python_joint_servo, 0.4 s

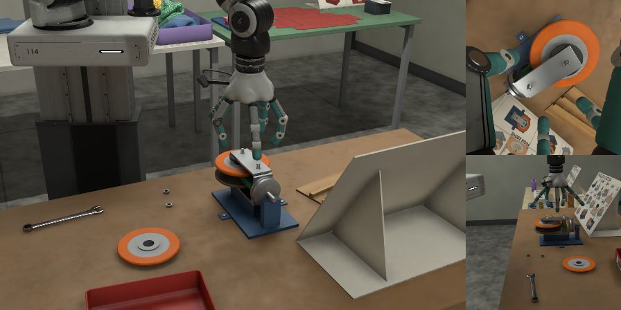R joints -55 37 101 0 41 -58, 373 448 175, 0 0 -100, -39 92 0, 96, tips 0 -58 147, 113 -36 129, 33 45 147, -32 44 146, -112 -37 129. Torso joints 861. Camera 1439 381 664, -89 3 -45, 3 100 1
arm.servo_j([-0.958, 0.654, 1.762, 0.001, 0.722, -1.011])
arm.gripper.move(0.096)
arm.move_thumb(0.000, -0.058, 0.147)
arm.move_index(0.113, -0.036, 0.129)
arm.move_middle(0.033, 0.045, 0.147)
arm.move_ring(-0.032, 0.044, 0.146)
arm.move_little(-0.112, -0.037, 0.129)
torso.move(0.861)

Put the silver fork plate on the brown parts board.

arm.servo_j([-0.967, 0.713, 1.729, 0.005, 0.692, -1.004])
arm.gripper.move(0.071)
arm.move_thumb(0.000, -0.043, 0.147)
arm.move_index(0.113, -0.037, 0.130)
arm.move_middle(0.024, 0.033, 0.147)
arm.move_ring(-0.026, 0.036, 0.146)
arm.move_little(-0.112, -0.036, 0.130)
